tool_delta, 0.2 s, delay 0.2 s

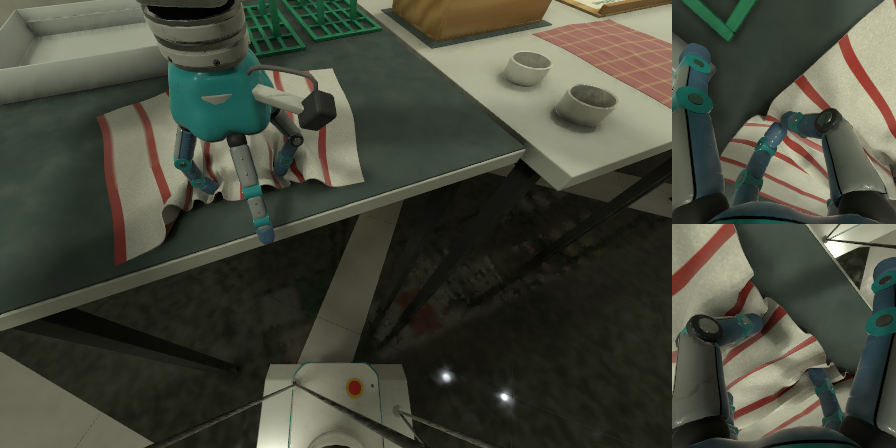R -96 213 211, -4 100 3, -94 -3 -34, 63, tips 0 -32 122, 86 0 116, 0 44 125, -86 0 116. L -171 175 415, -1 100 3, 94 0 34, 0, tips 0 6 120, 77 0 121, 0 -6 120, -76 0 122. Base. Head 0 56. Camera 226, 0 83 56, 100 0 0

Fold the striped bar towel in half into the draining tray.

R500495505503500500484t500506500i495500503m500489497r505500503 L500500500500500500501t500480484i500500500m500529473r499500500 B500500500
